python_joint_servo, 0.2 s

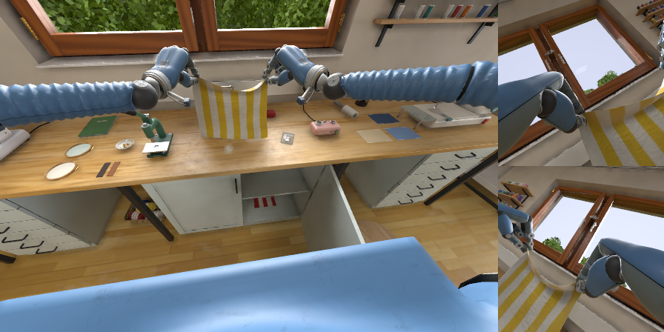R joints 104 53 65 99 -43 22 -40, 887 -206 1147, 71 40 -58, 51 28 81, 0, tips 26 63 199, 30 84 201, 11 72 101, -19 69 90. L joints 97 41 75 97 -14 40 -69, 932 118 1149, 78 -26 -58, -55 18 -82, 0, tips 25 -62 198, 30 -84 201, 11 -72 102, -18 -69 90. Torso joints 250. Head -8 46. Camera 102 -12 1414, 68 -10 -73, -14 -99 0
right.servo_j([1.811, 0.933, 1.142, 1.734, -0.744, 0.376, -0.695])
right.gripper.move(0.000)
right.move_thumb(0.026, 0.063, 0.199)
right.move_index(0.030, 0.084, 0.201)
right.move_middle(0.011, 0.072, 0.101)
right.move_ring(-0.019, 0.069, 0.090)
left.servo_j([1.690, 0.709, 1.306, 1.698, -0.240, 0.691, -1.209])
left.gripper.move(0.000)
left.move_thumb(0.025, -0.062, 0.198)
left.move_index(0.030, -0.084, 0.201)
left.move_middle(0.011, -0.072, 0.102)
left.move_ring(-0.018, -0.069, 0.090)
torso.move(0.250)
head.move(-0.139, 0.804)

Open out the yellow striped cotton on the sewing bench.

right.servo_j([1.742, 0.877, 1.276, 1.548, -0.892, 0.236, -0.561])
right.move_thumb(0.031, 0.097, 0.185)
right.move_index(0.038, 0.049, 0.186)
left.servo_j([1.724, 0.659, 1.304, 1.600, -0.207, 0.634, -1.206])
left.move_thumb(0.030, -0.094, 0.185)
left.move_index(0.037, -0.049, 0.185)
left.move_middle(0.011, -0.071, 0.102)
